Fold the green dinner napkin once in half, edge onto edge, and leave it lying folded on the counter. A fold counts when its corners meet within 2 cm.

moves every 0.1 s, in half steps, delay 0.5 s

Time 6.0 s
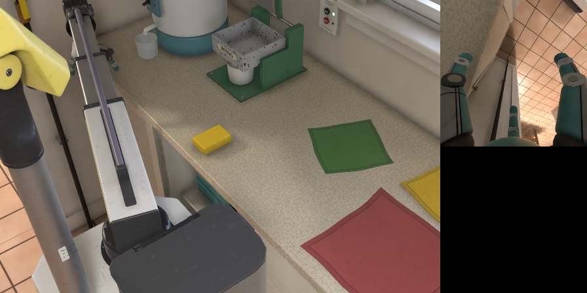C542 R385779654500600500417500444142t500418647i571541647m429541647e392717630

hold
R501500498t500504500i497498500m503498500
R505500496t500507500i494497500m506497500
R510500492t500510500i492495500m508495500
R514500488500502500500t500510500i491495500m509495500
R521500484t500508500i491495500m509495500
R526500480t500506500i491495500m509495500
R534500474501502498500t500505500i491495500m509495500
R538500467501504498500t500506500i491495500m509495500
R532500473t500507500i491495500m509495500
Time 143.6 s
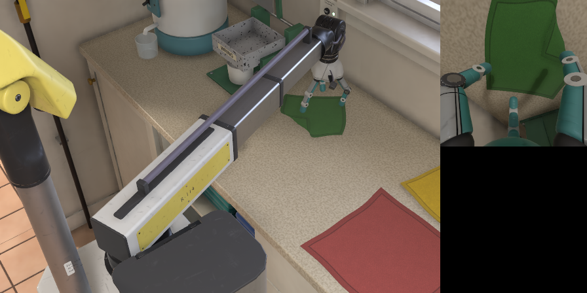C542 R567790621501600501412500548110t500450647i577544644m456525646e552727600

hold
hold
hold
Rt500502500i495498502m511494500
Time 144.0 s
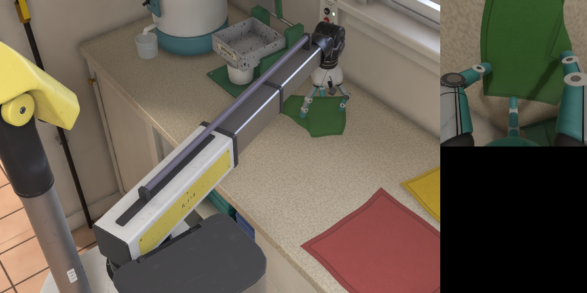C542 R567793621501600501412500548110t500450647i577544644m456525646e552732600

Ri492496503m509495502
Ri485492506m508495502
Ri486492505m508495501
Ri488493504m510494500
Ri492496501m511494499
Ri494497501m511494499
Ri495497500m509495499
Ri495497500m506497499
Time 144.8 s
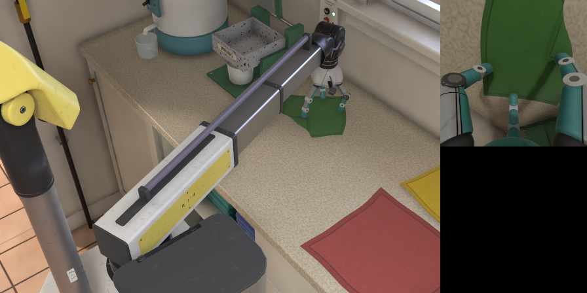C542 R567793621501600501412500548094t500451647i566538648m465520648e552732600

hold
Ri496498499
Ri496498499
Ri496498499
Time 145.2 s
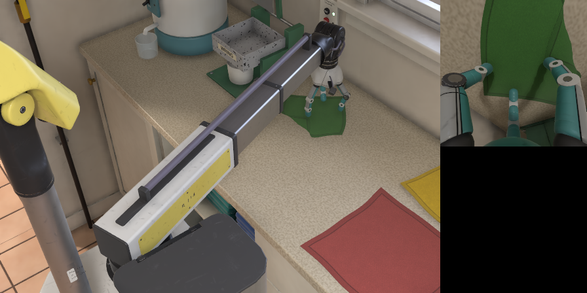C542 R567793621501600501412500548076t500451647i556532651m477513648e552732600

R496500495i495497499
R487500487497500501500i495497499
R473498475496500500500i495497499
R460498462493500500500i496497498
R451498453490500501500i496498498
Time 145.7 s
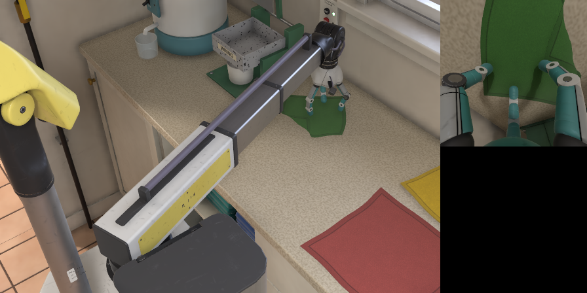C542 R567793621501600501412500548068t500451647i549528650m481511647e552732600

R447500448490500501500i497498498
R453500454490500501500
R465500465
R479498481496500500500
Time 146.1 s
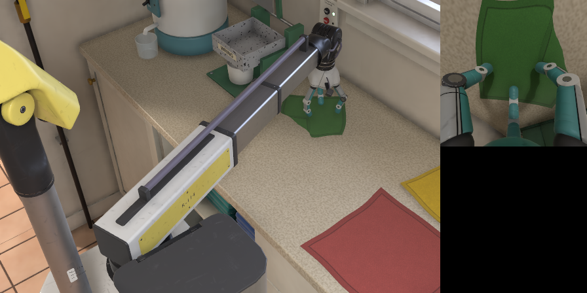C542 R564793617501600499412501548063t500451647i543525649m481511647e549732599

hold
hold
hold
hold
